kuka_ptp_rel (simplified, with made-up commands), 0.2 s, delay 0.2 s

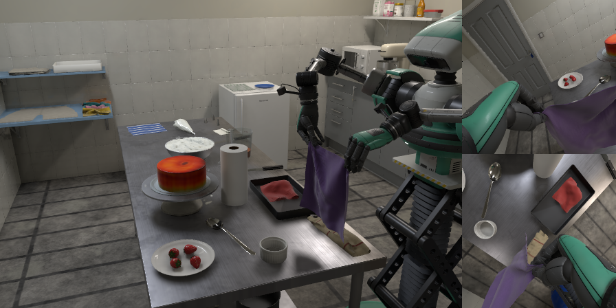R joints 123 43 -113 101 120 -76 139, 453 -70 1162, -5 76 -64, 3 -64 -76, 0, tips 14 41 124, 23 50 126, 4 48 126, -12 47 121, -28 49 109. L joints 128 63 -120 140 44 -65 97, 449 137 1162, 34 -15 -93, -94 -9 -33, 0, tips 14 -40 125, 21 -49 125, 5 -48 126, -13 -47 122, -28 -49 109. Torso joints 351. Base. Camera 1100 1073 1594, -28 -90 -34, -95 30 -1

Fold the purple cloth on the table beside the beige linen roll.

; hold
